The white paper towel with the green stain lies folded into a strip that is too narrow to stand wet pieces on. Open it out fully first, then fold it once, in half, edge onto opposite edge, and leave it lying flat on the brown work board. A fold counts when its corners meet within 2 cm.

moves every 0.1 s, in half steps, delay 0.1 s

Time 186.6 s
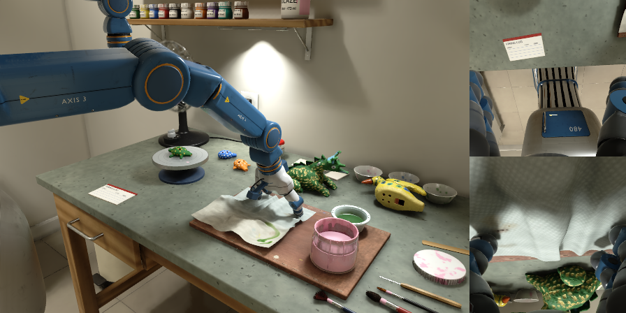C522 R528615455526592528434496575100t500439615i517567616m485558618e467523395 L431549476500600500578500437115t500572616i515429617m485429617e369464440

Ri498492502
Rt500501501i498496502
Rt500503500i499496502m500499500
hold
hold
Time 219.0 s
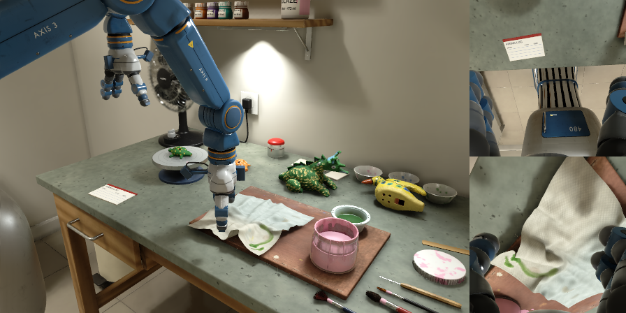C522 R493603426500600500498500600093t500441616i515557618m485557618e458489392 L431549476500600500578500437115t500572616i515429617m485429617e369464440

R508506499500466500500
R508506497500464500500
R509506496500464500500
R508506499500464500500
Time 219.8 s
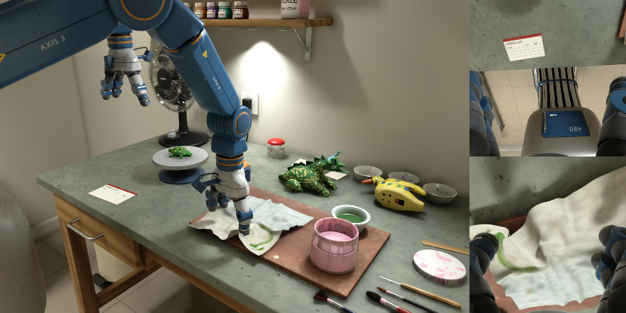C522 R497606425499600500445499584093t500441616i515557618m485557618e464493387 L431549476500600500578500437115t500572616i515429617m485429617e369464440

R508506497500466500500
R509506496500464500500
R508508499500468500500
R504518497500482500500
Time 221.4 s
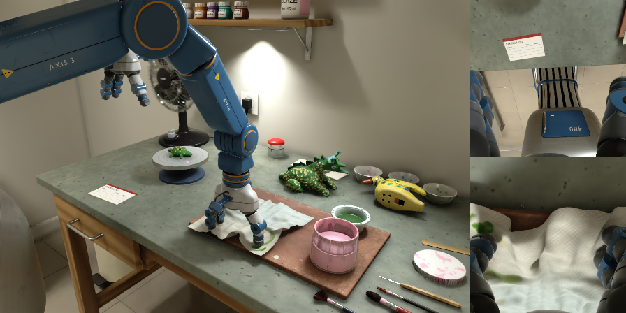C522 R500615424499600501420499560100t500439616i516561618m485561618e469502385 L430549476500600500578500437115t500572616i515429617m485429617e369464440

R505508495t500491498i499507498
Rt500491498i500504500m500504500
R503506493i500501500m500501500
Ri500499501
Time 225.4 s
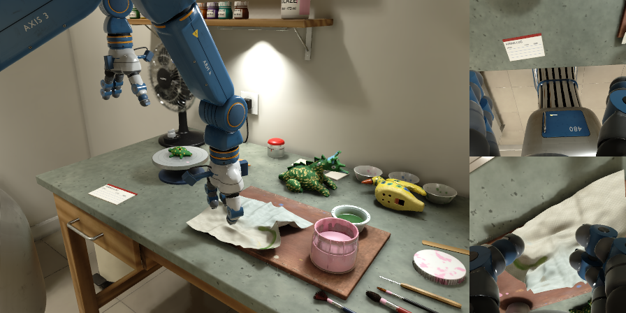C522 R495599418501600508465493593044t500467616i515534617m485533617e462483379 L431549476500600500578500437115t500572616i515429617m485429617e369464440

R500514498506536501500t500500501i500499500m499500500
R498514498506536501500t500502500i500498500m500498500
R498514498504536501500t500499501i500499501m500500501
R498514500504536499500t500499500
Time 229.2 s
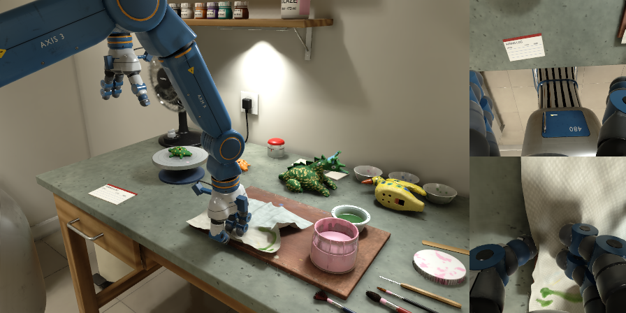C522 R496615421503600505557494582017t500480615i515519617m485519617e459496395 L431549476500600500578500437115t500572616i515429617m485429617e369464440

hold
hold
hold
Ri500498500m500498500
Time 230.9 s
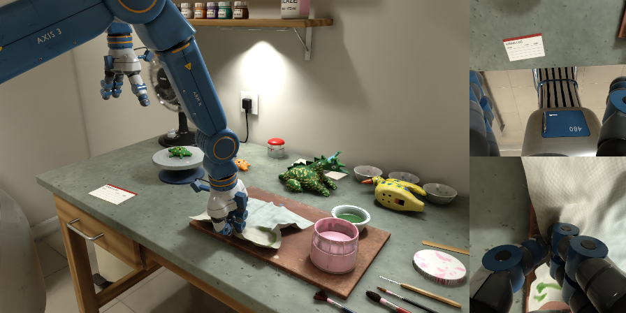C522 R497613423512598516556480581000t500491616i515508620m485508619e461492390 L431549476500600500578500437115t500572616i515429617m485429617e369464440

R500496498508500497500t500503500m500497499
R500496500t500503498i500499500m500499500
Rt500506496i499496498m500496498
Rt500509494i499493497m500493497
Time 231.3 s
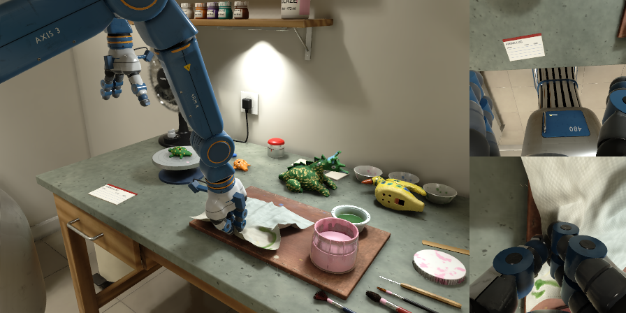C522 R497612422515596522555474579000t500493617i516509620m484509620e463491386 L431549476500600500578500437115t500572616i515429617m485429617e369464440

R500500498t500510493i499493496m500493496
hold
hold
hold
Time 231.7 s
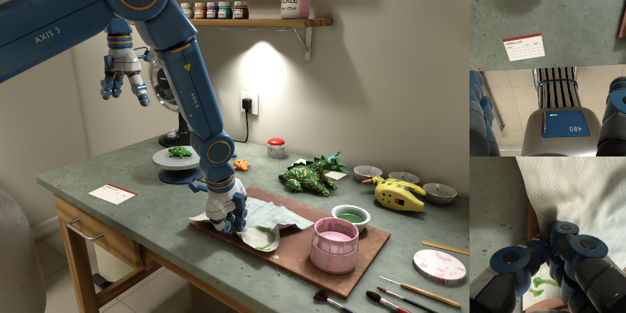C522 R497612422515596522555474579000t500494616i517507619m484509620e463491386 L431549476500600500578500437115t500572616i515429617m485429617e369464440

hold
Rt500508495
Ri498494497
hold
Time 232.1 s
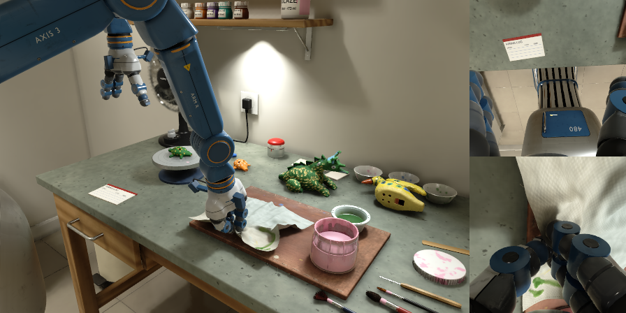C522 R497612422515597522555474579000t500495616i517507619m484509620e463491386 L431549476500600500578500437115t500572616i515429617m485429617e369464440

hold
R500496500
R502490502
R503486504
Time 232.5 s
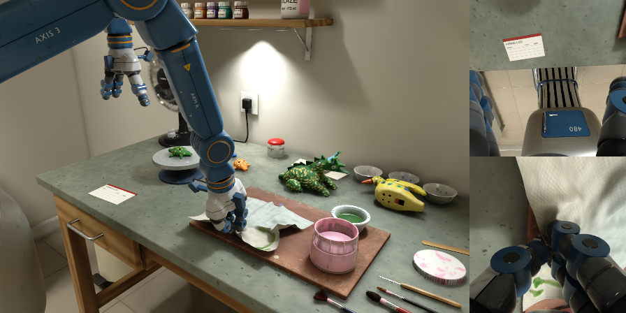C522 R497612422515597522555474579000t500495616i517508619m483509620e463490386 L431549476500600500578500437115t500572616i515429617m485429617e369464440

R503486504
R505480503498500500500
R507468507496500501500
R506462509496500503500
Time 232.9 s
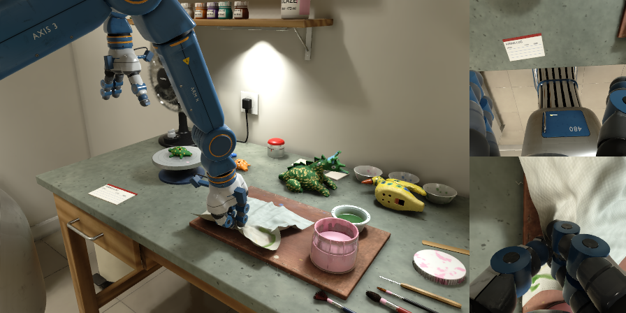C522 R498608423515597521555474579000t500495616i517508619m483509620e461488386 L431549476500600500578500437115t500572616i515429617m485429617e369464440

R505462507496500503500
R507464507496500503500
R507464507496500503500e479482510
R505474505
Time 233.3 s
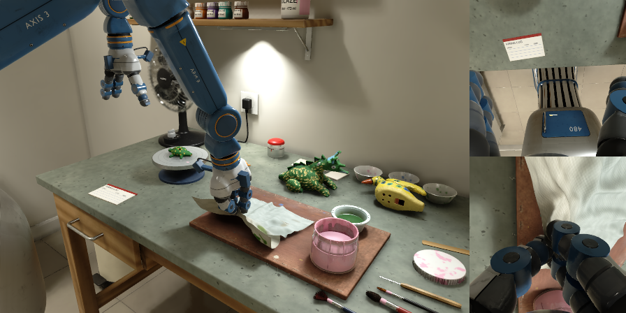C522 R499600425513597519556477580000t500495616i517508619m483509620e457484387 L431549476500600500578500437115t500572616i515429617m485429617e369464440

hold
hold
R500500498
hold
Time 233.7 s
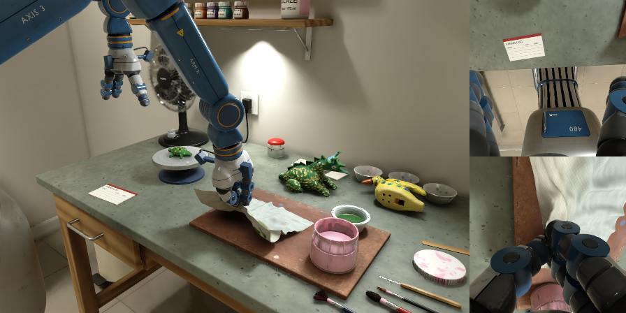C522 R500597426512598518556479580000t500495616i517508619m483509620e455482388 L431549476500600500578500437115t500572616i515429617m485429617e369464440

hold
hold
hold
hold
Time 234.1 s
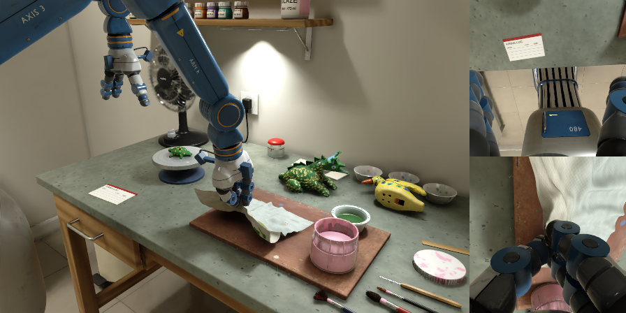C522 R500597425512598517556479580000t500495616i517508619m483509620e455482388 L431549476500600500578500437115t500572616i515429617m485429617e369464440

hold
hold
hold
R505472503496502503500
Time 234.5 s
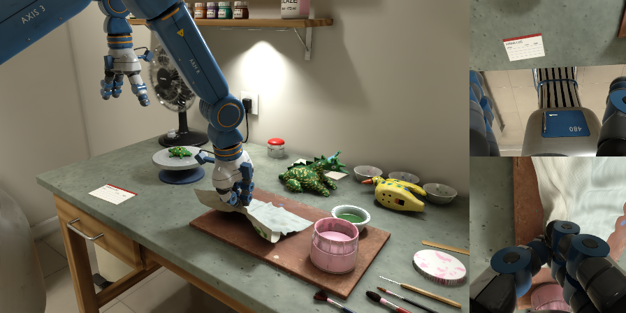C522 R500597425512598517556479580000t500495616i517508619m483509620e455482388 L431549476500600500578500437115t500572616i515429617m485429617e369464440

R508444509493504505500
R508434509493504505500
R507438507493504505500
R509440506494504503500
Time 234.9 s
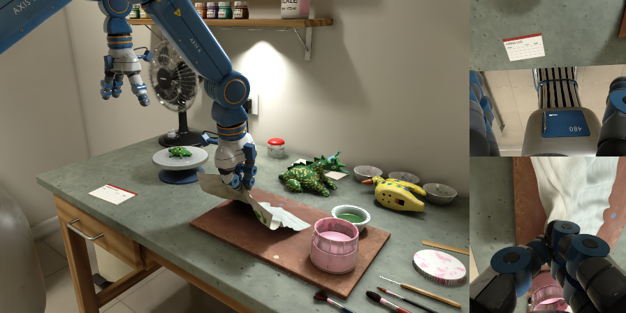C522 R502586427509599513558484580000t500495616i517508619m483509620e452478389 L431549476500600500578500437115t500572616i515429617m485429617e369464440

R507440505494504503500
R502442502495502505500
R502442502495502505500
R502444502494502503500
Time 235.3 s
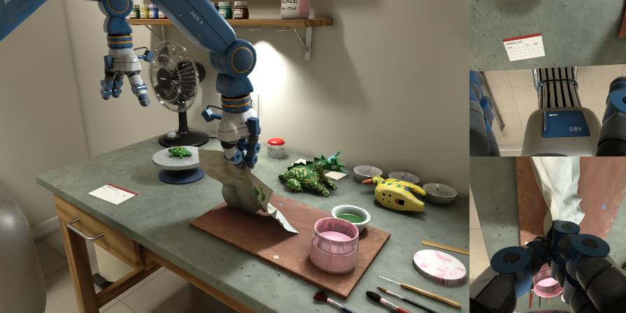C522 R503573428506599509561489579000t500495616i517507619m483509620e448474388 L431549476500600500578500437115t500572616i515429617m485429617e369464440

R502444502494502503500
R502444502496502503500
R502448502496502503500
R502468500496502503500
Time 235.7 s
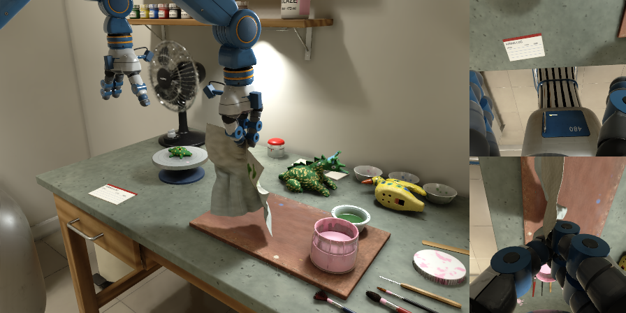C522 R503561428504600505562493578000t500495616i518507619m483509620e445470386 L431549476500600500578500437115t500572616i515429617m485429617e369464440

hold
hold
hold
hold
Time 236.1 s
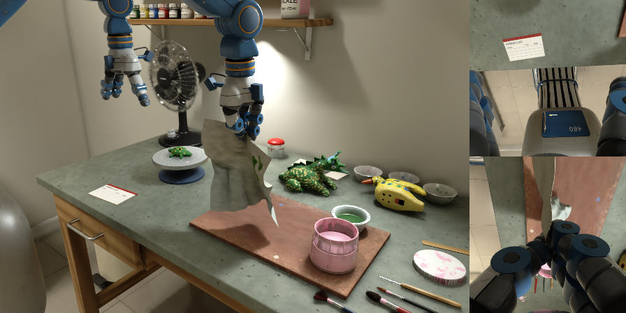C522 R504558429503600504563495578000t500495616i518507619m483509620e445470386 L431549476500600500578500437115t500572616i515429617m485429617e369464440

hold
hold
hold
hold
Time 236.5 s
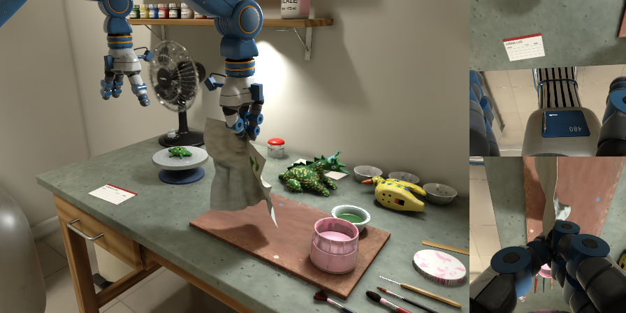C522 R504558429504600504563495578000t500496616i518507619m483509620e445470386 L431549476500600500578500437115t500572616i515429617m485429617e369464440

hold
hold
hold
hold
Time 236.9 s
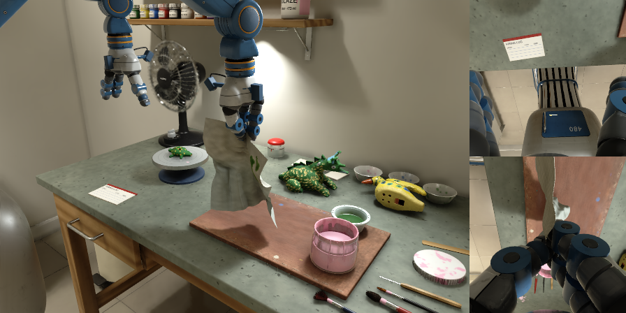C522 R504558429504600504563495578000t500496616i518507619m483509620e445470386 L431549476500600500578500437115t500572616i515429617m485429617e369464440

hold
hold
hold
hold
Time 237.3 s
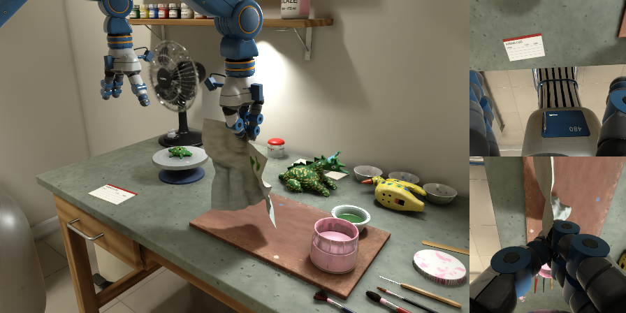C522 R504558429504600504563495578000t500496616i518507619m483509620e445470386 L431549476500600500578500437115t500572616i515429617m485429617e369464440

hold
hold
R487500482
R475500464
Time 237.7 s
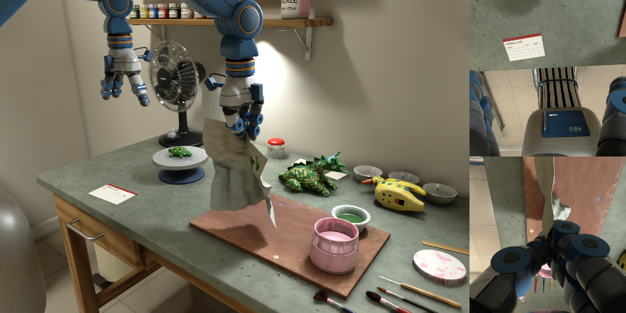C522 R503558428504600504563495578000t500496616i518507619m483509620e445470386 L431549476500600500578500437115t500572616i515429617m485429617e369464440

R472500456
R474502458
R479506465
R483512473498500502500
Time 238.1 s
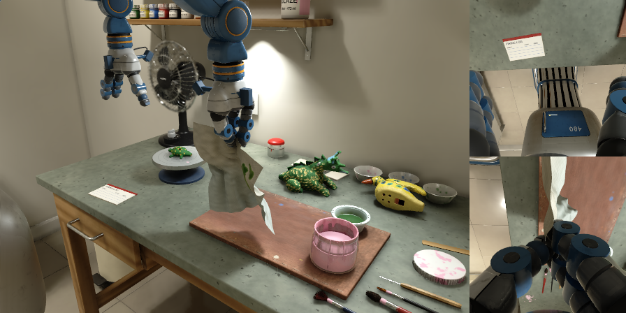C522 R498559419504600504563494578000t500496616i518507619m483509620e442464380 L431549476500600500578500437115t500572616i515429617m485429617e369464440

R491518483495500505500
R501520496493500505500
R512520512493500505500
R518520523493500505500
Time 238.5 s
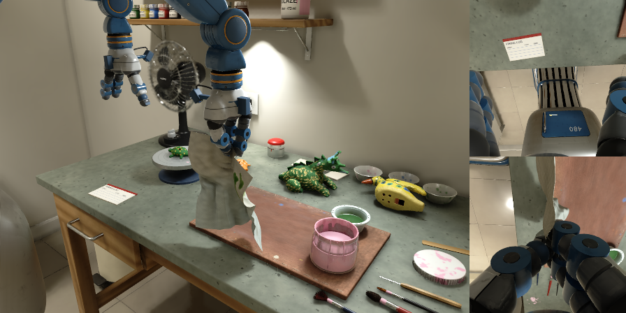C522 R497563417500600501563499578000t500496616i518507619m483509620e443464380 L431549476500600500578500437115t500572616i515429617m485429617e369464440

R526516530493500505500
R528512533493500505500
R529512535495500505500
R529514535495500505500
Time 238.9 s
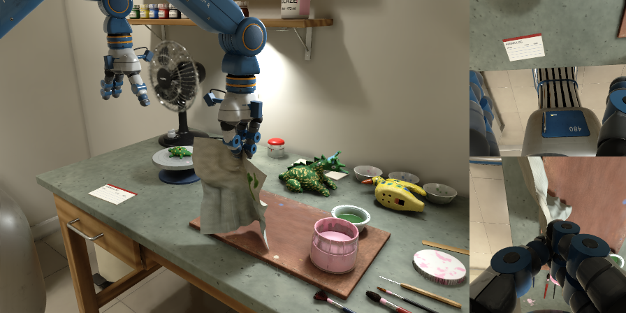C522 R503566424496600495563506578000t500496616i518507619m483509620e447473388 L431549476500600500578500437115t500572616i515429617m485429617e369464440

R527518536
R527520536
R528520533
R528520533
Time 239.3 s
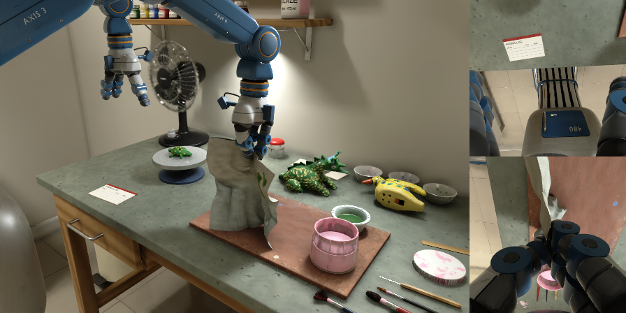C522 R509570432494600493562509578000t500496615i518507619m483509620e453485394 L431549476500600500578500437115t500572616i515429617m485429617e369464440

R528522533
R526520532
R514512520
R503504506
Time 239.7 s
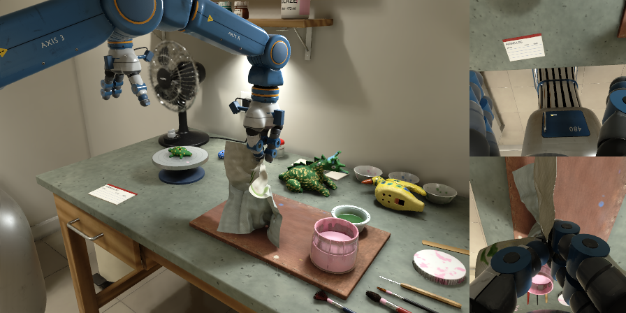C522 R515575439494600493563509578000t500496615i518507619m483509620e457498398 L431549476500600500578500437115t500572616i515429617m485429617e369464440

hold
hold
hold
hold
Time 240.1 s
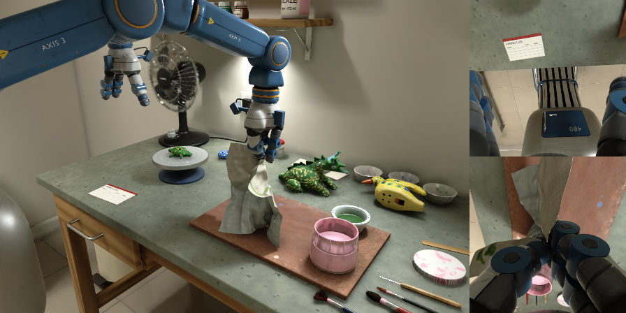C522 R515575439494600493563509578000t500496615i518507619m483509620e458499399 L431549476500600500578500437115t500572616i515429617m485429617e369464440

hold
hold
hold
hold
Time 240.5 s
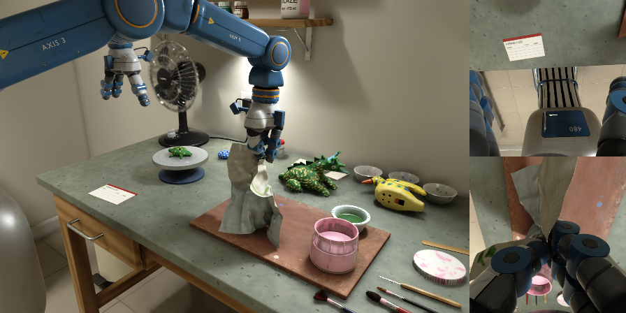C522 R515575439494600493562509578000t500496615i518507619m483509620e458499399 L431549476500600500578500437115t500572616i515429617m485429617e369464440

hold
hold
hold
hold
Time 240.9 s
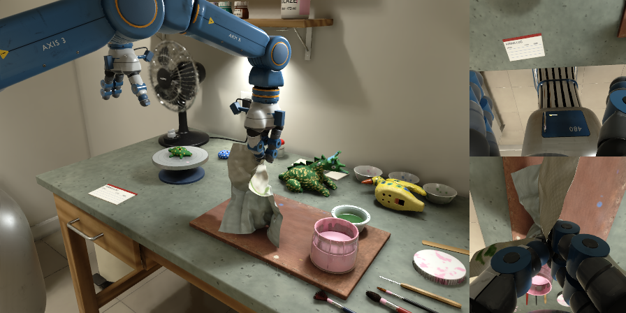C522 R515575439494600493562509578000t500496615i518507619m483509620e458499399 L431549476500600500578500437115t500572616i515429617m485429617e369464440

hold
hold
hold
hold
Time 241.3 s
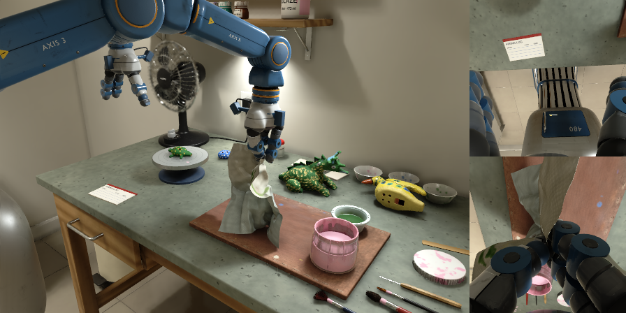C522 R515575439494600493562509578000t500496615i518507619m483509620e458499399 L431549476500600500578500437115t500572616i515429617m485429617e369464440

hold
hold
hold
hold
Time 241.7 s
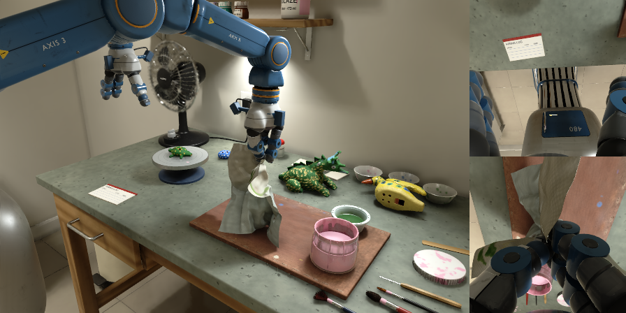C522 R515575439494600493562509578000t500496615i518507619m483509620e458499399 L431549476500600500578500437115t500572616i515429617m485429617e369464440

hold
hold
hold
hold
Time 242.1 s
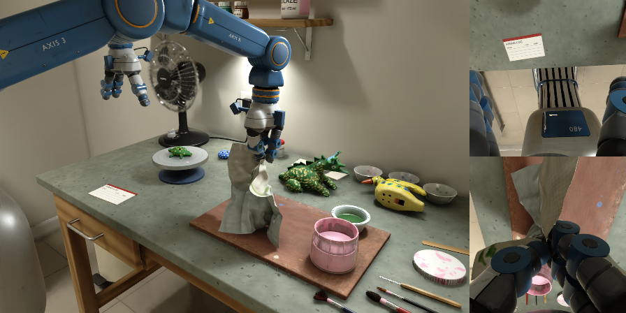C522 R515575439494600493562509578000t500496615i518507619m483509620e458499399 L431549476500600500578500437115t500572616i515429617m485429617e369464440

hold
hold
hold
hold
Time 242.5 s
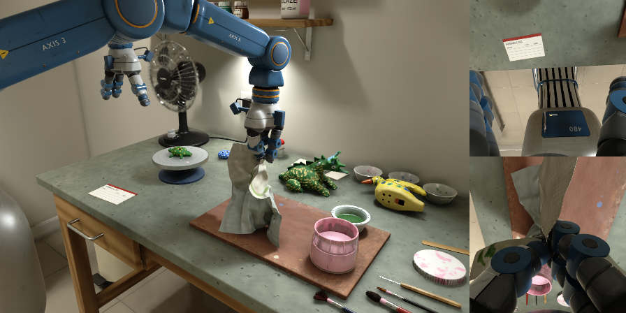C522 R515575439494600493562509578000t500496615i518507619m483509620e458499399 L431549476500600500578500437115t500572616i515429617m485429617e369464440

hold
hold
hold
hold
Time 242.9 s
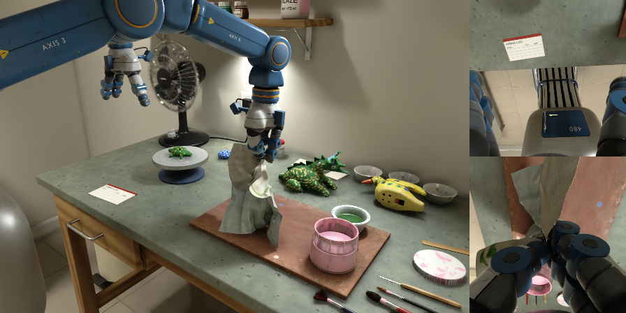C522 R515575439494600493562509578000t500496615i518507619m483509620e458499399 L431549476500600500578500437115t500572616i515429617m485429617e369464440

hold
hold
hold
hold
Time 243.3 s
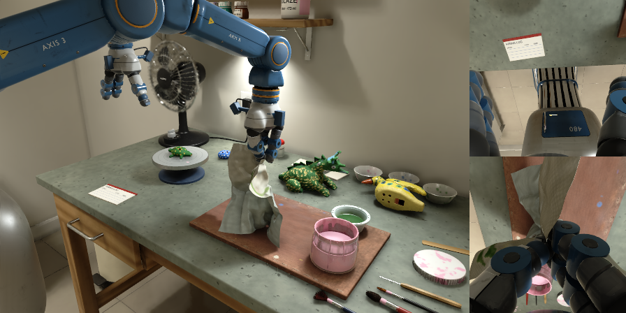C522 R515575439494600493562509578000t500496615i518507619m483509620e458499399 L431549476500600500578500437115t500572616i515429617m485429617e369464440

hold
hold
hold
hold
